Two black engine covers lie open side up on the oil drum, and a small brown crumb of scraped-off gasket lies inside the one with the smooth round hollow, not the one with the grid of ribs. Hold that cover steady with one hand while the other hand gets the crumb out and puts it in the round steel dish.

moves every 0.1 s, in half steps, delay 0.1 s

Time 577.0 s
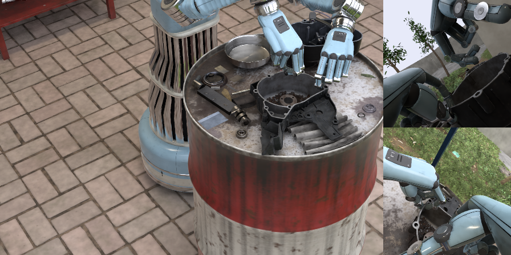C541 R546752596481594529557534426063t568516614i518601628m506588615r491558564l479558556e477731647 L571767592483595474526529592000t519423626i524406625m507431582r491437572l479439563e568754705

Rt508500496m501505504
Rt508500495m501505504
Rt508499494m501505504
Rt507497493m501505504
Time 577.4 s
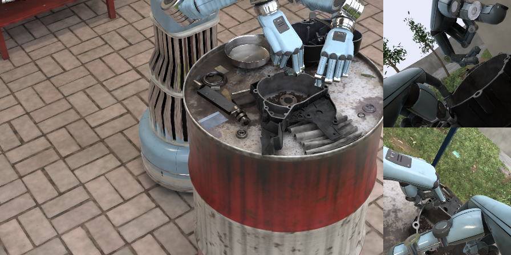C541 R546752596481594529557534426061t578518609i518601628m506589618r491558564l479558556e477731647 L571767592483595474526529592000t519423626i524406625m507431582r491437572l479439563e568754705

Rt507499494m501505504
Rt507500494m501505504
Rt507499494m501505504
Rt507500494m501505504
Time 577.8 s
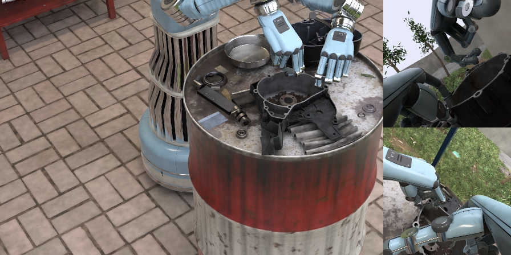C541 R546752596481594529557534426063t587517601i518601628m506591621r491558564l479558556e477731647 L571767592483595474526529592000t519423626i524406625m507431582r491437572l479439563e568754705

Rt507500494m501505504
Rt507501494m501505504
Rt507501493m501505504
Rt506498492
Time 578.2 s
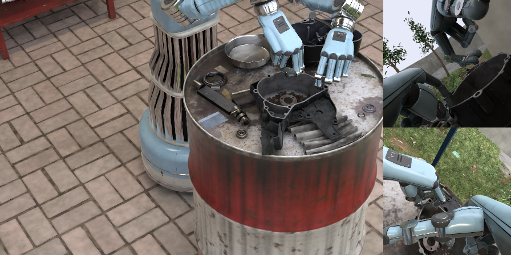C541 R546752596481594529557534426055t597526596i518601628m506593625r491558564l479558556e477731647 L571767592483595474526529592000t519423626i524406625m507431582r491437572l479439563e568754705

Rt506498492m501504502
Rt505498492
Rt505499492
Rt505498491
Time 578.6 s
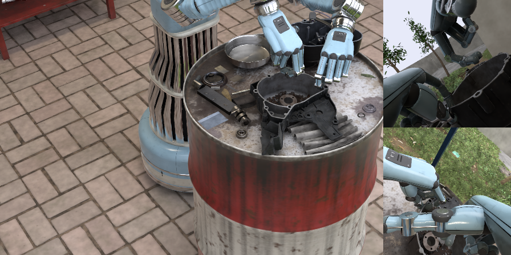C541 R546752596481594529557534426059t604522584i519600628m506596627r491558564l479558556e477731647 L571767592483595474526529592000t519423626i524406625m507431582r491437572l479439563e568754705

Rt505499492
Rt505499492
Rt504499491
Rt504498491
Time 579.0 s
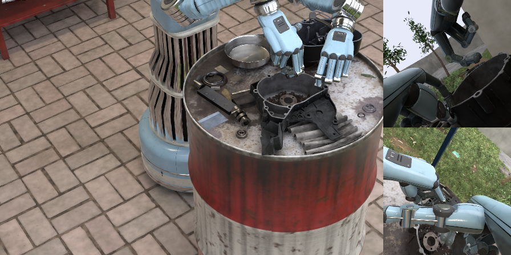C541 R546752596481594529557534426054t611528577i519598627m506598627r491558564l479558556e477731647 L571767592483595474526529592000t519423626i524406625m507431582r491437572l479439563e568754705

Rt504498491
Rt504501491
Rt504501491
Rt503499491
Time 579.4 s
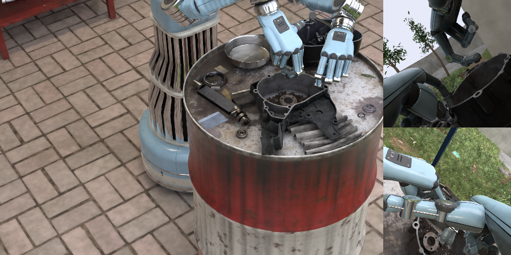C541 R546752596481594529557534426055t616527566i518597627m506598627r491558564l479558556e477731647 L571767592483595474526529592000t519423626i524406625m507431582r491437572l479439563e568754705

Rt503502491
Rt503502491
Rt503502491
Rt503501491
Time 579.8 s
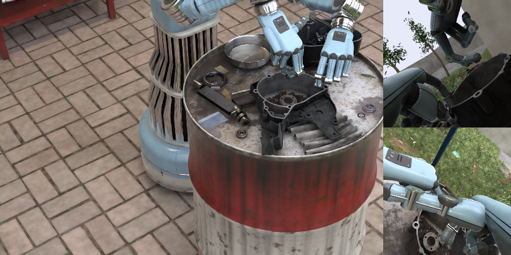C541 R546752596481594529557534426052t620529555i518597627m506598627r491558564l479558556e477731647 L571767592483595474526529592000t519423626i524406625m507431582r491437572l479439563e568754705

Rt502501491
Rt502502491
Rt501500490
Rt501502492
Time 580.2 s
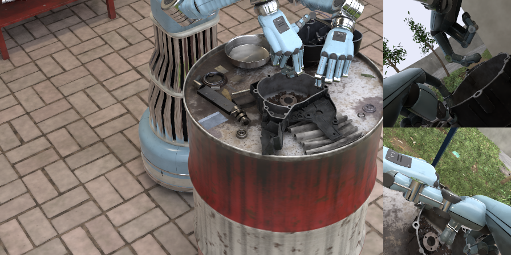C541 R546752596481594529557534426050t622532544i518597627m506598627r491558564l479558556e477731647 L571767592483595474526529592000t519423626i524406625m507431582r491437572l479439563e568754705

hold
Rt500500498
hold
Rt500499500
Rt500499500
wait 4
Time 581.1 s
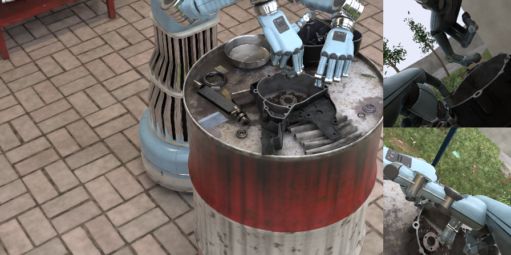C541 R546752596481594529557534426049t623532539i518597627m506598627r491558564l479558556e477731647 L571767592483595474526529592000t519423626i524406625m507431582r491437572l479439563e568754705

R503502500499494496500
R506504497495486491500t500501500e478512490
R506506495493480490500
R506504495494478487500
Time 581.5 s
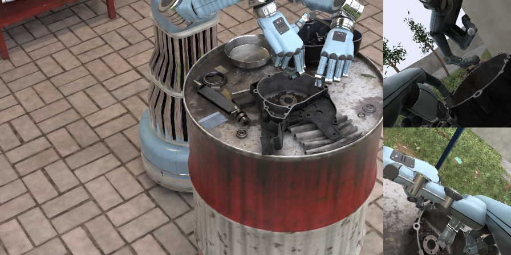C541 R547753595484596524566529430049t623532539i518597627m506599627r491558564l479558556e474734646 L571767592483595474526529592000t519423626i524406625m507431582r491437572l479439563e568754705

R507506496494480487500t500499500
R506506495494480487500
R507506496494478487500t500499500
R507506496495478488500t500501500
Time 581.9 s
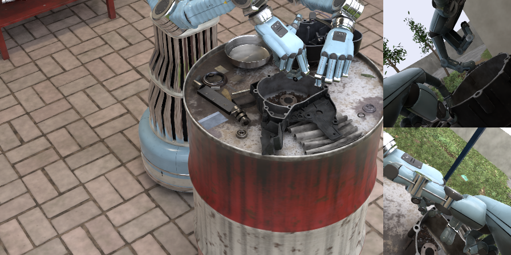C541 R549755594490598517579519441050t623532539i518597627m506599627r491558564l479558556e470739644 L571767592483595474526529592000t519423626i524406625m507431582r491437572l479439563e568754705

R506506495493480490500
R504508496494480487500
R502512496495480486500t500499500
R499516496496480487500
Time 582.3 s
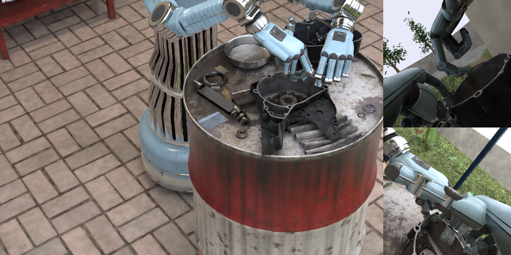C541 R550757592496599512588509454049t623533539i518597627m506599627r491558564l479558556e467743643 L571767592483595474526529592000t519423626i524406625m507431582r491437572l479439563e568754705

R500518497496480487500
R499520499498480486500t500501500
R497522497498480486500
R497524497498480486500
